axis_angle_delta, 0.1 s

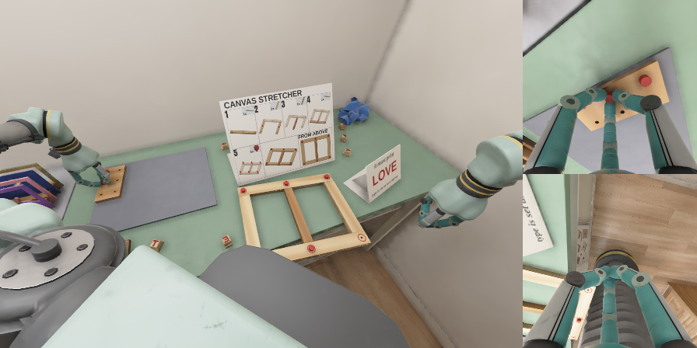R 507 -240 955, 0 0 -100, -89 -46 0, 0, tips 0 -6 146, 4 3 147, -5 2 147. L 226 751 887, 0 0 -100, 69 73 0, 10, tips 0 13 146, 13 -7 147, -10 -6 146. Base. Head 27 48. Camera 95 38 1417, 59 30 -75, 45 -89 0

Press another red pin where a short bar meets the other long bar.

right position: 0.0 0.0 0.0; gripper: 4.8; thumb: 0.0 2.9 -2.2; index: -3.5 -2.1 -3.6; middle: 3.7 -2.0 -3.8
left position: 0.0 0.1 0.5; gripper: 0.0; thumb: 0.0 -1.3 -0.7; index: -1.6 0.9 -1.0; middle: 1.5 0.8 -1.0
base: 0.0 0.0 0.0
